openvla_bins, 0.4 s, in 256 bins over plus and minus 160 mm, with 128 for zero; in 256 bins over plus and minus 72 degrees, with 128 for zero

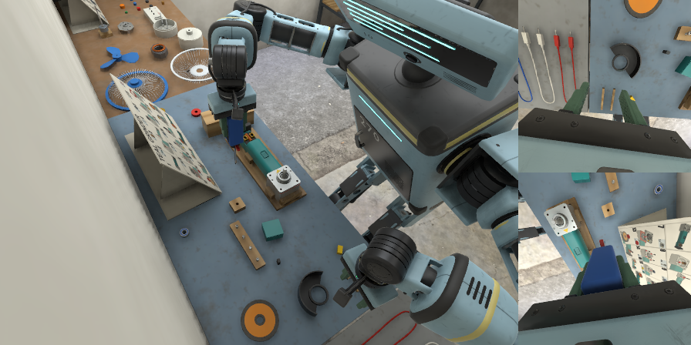R -69 -119 827, -3 58 81, -91 33 -27, 42. L 212 261 678, -3 59 81, -40 -75 53, 56. Base. Camera 861, 3 -59 -81

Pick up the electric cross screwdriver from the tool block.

132 179 100 127 129 128 74 128 128 128 128 128 128 130 128 128 128
